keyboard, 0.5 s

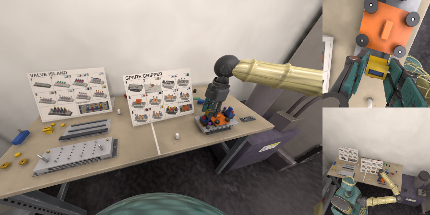R 257 372 432, 0 100 0, 25 0 -97, 40. Base. Camera 502, 0 63 78, 100 0 0

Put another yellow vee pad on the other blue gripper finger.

> a42 r26 s9 q5 z6
